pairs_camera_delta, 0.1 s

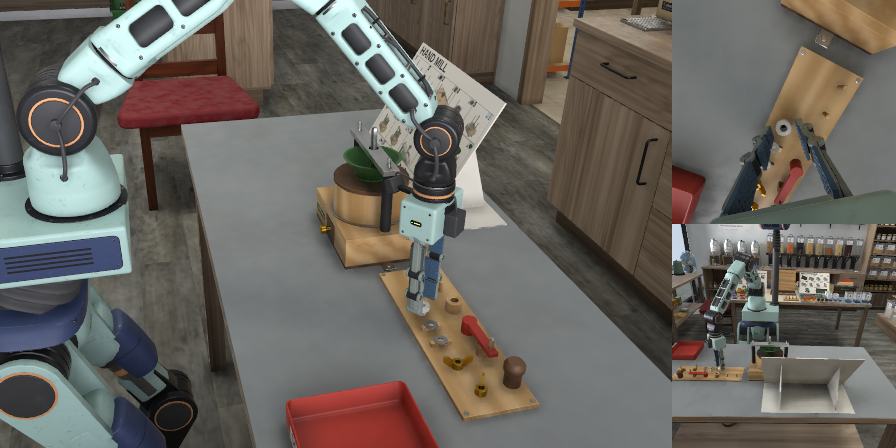R 142 113 1179, -2 87 49, 57 -39 72, 40. Base. Camera 1521, 2 -87 -49

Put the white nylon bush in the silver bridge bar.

position x=+0 y=+8 z=+4 rotation rx=+0.1 ry=+0.2 rz=-0.1
